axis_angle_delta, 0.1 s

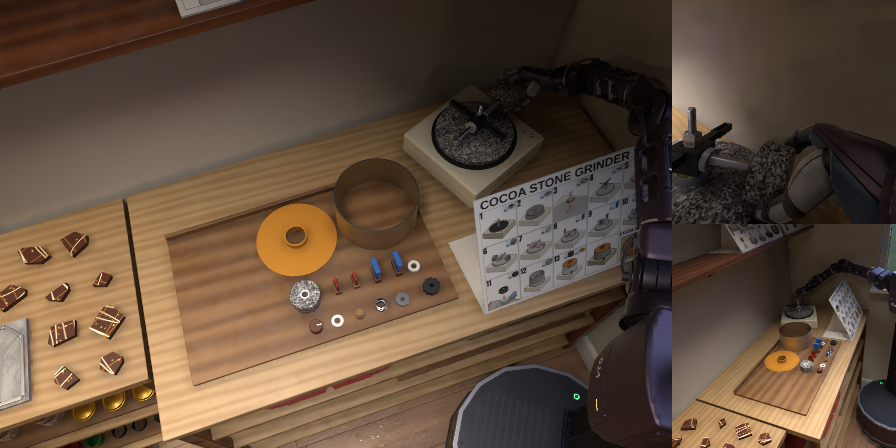R 347 -688 132, 55 27 -79, 72 -63 29, 62, tips 13 2 105, 20 76 106, 5 76 105, -9 36 47, -18 35 43. Base. Camera 426 269 1156, 20 -43 -88, -95 -29 -7

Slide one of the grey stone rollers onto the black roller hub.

position: 0.3 0.7 0.1; rotation: 0.29 -0.96 0.00 0.5; gripper: 4.7; thumb: 0.2 2.4 -0.2; index: -0.1 -1.1 0.0; middle: 0.0 -1.2 -0.2; ring: 0.0 0.0 0.0; little: 0.0 0.0 0.0
base: 0.0 0.0 0.0
